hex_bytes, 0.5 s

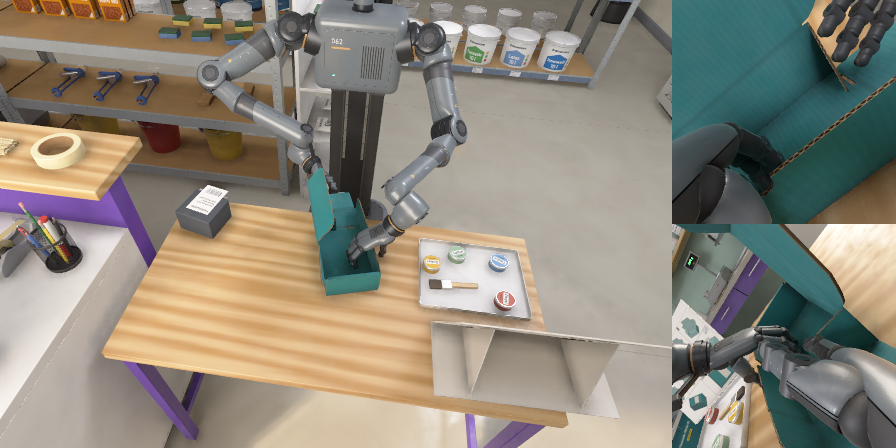R 65 853 945, 97 5 -26, -26 37 -90, 47, tips 71 87 86, 34 145 93, 6 155 99, -22 148 93. L 125 932 742, 3 100 0, 99 -3 16, 66, tips 17 -5 123, 27 -88 125, 6 -87 124, -16 -88 121. Base. Camera 1752, 3 73 68, 100 -3 0

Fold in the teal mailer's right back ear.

8DCA2190D5798FA82180C80080080080080080080080D7F38008008008008008008008008004678008008008028167FF8007F080D800800800800800800
